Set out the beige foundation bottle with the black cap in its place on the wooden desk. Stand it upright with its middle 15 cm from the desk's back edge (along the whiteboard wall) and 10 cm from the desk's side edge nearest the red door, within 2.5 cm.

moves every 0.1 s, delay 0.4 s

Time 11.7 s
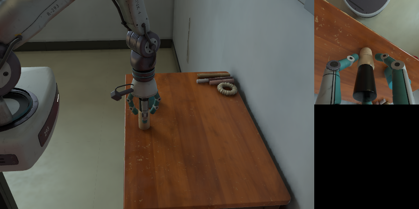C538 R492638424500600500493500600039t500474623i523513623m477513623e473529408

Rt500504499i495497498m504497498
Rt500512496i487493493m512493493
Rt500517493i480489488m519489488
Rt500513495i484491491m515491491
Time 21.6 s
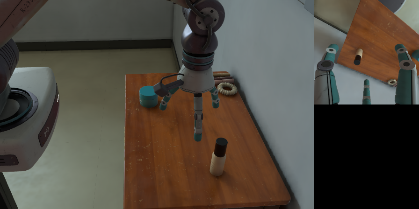C538 R520603379500600500493500600119t500431623i560534623m441534623e474512374

hold
hold
hold
hold
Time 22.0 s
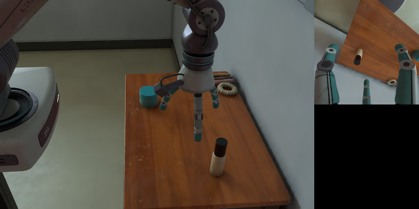C538 R520603379500600500493500600119t500431623i560534623m441534623e474512374

done
